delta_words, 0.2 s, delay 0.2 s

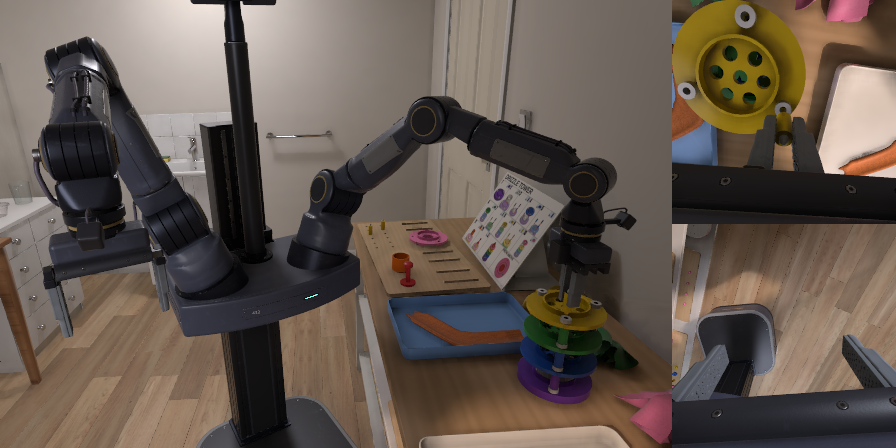R -309 311 525, 0 100 0, -87 0 -50, 110. L 422 415 718, 0 100 0, 10 0 -99, 14. Base. Camera 1410, -1 34 94, 100 3 0

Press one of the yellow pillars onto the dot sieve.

R right 0 tipaway 0 L right 3 down 9 away 1 close 14 B500500500
